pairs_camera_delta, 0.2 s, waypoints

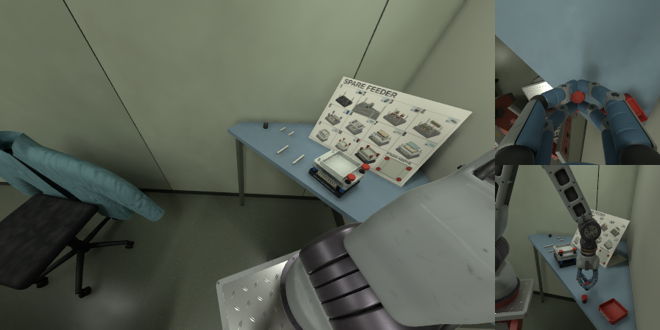R 519 207 440, 0 69 72, 100 -3 3, 0, tips 18 -5 146, 18 5 146, -18 5 146, -18 -5 146. Base. Camera 527, 0 -69 -73

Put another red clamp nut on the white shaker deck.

position x=+0 y=+0 z=+0 rotation rx=+0.0 ry=+0.0 rz=+0.0 thumb thumb_x=+0 thumb_y=+18 thumb_z=-10 index index_x=+0 index_y=-27 index_z=-16 middle middle_x=+0 middle_y=-27 middle_z=-16 ring ring_x=+0 ring_y=+26 ring_z=-15 | base forward=+0 left=+0 turn_left=+0.0
